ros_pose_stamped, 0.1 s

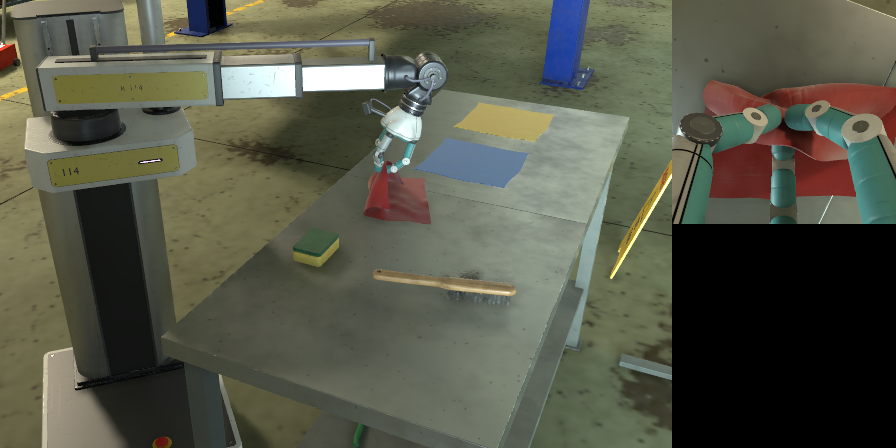R 195 633 85, -10 -39 -91, -59 77 -26, 5, tips 0 -11 145, 9 4 144, -9 5 144. Camera 1637 34 792, -83 28 -48, 32 95 0
pose: {position: {x: 0.1948, y: 0.6332, z: 0.0848}, orientation: {x: 0.294, y: -0.933, z: 0.176, w: 0.110}}
gripper: {position: 0.0053}
thumb: {thumb_x: 0.0000, thumb_y: -0.0112, thumb_z: 0.1446}
index: {index_x: 0.0092, index_y: 0.0044, index_z: 0.1439}
middle: {middle_x: -0.0093, middle_y: 0.0048, middle_z: 0.1442}

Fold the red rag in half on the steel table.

pose: {position: {x: 0.1999, y: 0.6447, z: 0.0833}, orientation: {x: 0.301, y: -0.932, z: 0.141, w: 0.142}}
gripper: {position: 0.0000}
thumb: {thumb_x: 0.0000, thumb_y: -0.0098, thumb_z: 0.1437}
index: {index_x: 0.0077, index_y: 0.0044, index_z: 0.1435}
middle: {middle_x: -0.0064, middle_y: 0.0034, middle_z: 0.1428}
